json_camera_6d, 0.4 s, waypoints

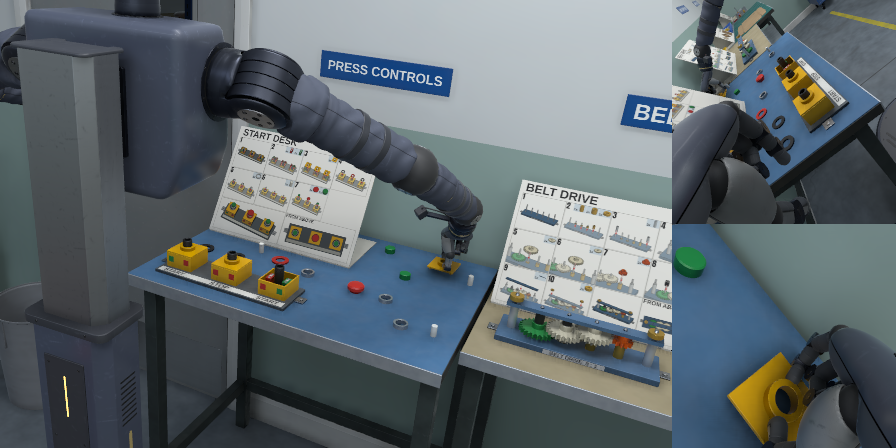R 278 107 1616, -8 92 38, 10 -37 93, 18, tips 17 23 107, 17 68 108, 6 44 64, -10 41 57, -21 41 52. L -567 -130 1598, 14 96 25, -85 -1 53, 19, tips 15 -23 125, 15 -70 125, 6 -43 74, -10 -41 66, -22 -39 59. Camera 700, 8 -92 -38
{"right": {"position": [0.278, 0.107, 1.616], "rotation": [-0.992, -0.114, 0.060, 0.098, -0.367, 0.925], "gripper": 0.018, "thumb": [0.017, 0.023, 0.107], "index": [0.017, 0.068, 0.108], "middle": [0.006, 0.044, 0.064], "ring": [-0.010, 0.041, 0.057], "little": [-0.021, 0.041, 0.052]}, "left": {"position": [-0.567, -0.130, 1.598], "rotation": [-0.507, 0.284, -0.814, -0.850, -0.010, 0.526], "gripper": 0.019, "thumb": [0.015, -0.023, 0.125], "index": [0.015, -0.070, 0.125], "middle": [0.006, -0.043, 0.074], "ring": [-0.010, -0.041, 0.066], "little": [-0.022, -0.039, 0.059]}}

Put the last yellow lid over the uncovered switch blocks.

{"right": {"position": [0.280, 0.088, 1.608], "rotation": [-0.992, -0.115, 0.060, 0.099, -0.368, 0.925], "gripper": 0.003, "thumb": [0.018, 0.035, 0.103], "index": [0.019, 0.056, 0.103], "middle": [0.006, 0.045, 0.063], "ring": [-0.010, 0.042, 0.056], "little": [-0.022, 0.042, 0.051]}, "left": {"position": [-0.567, -0.130, 1.598], "rotation": [-0.507, 0.284, -0.814, -0.850, -0.010, 0.526], "gripper": 0.019, "thumb": [0.015, -0.023, 0.125], "index": [0.015, -0.070, 0.125], "middle": [0.006, -0.043, 0.074], "ring": [-0.010, -0.040, 0.065], "little": [-0.021, -0.039, 0.059]}}
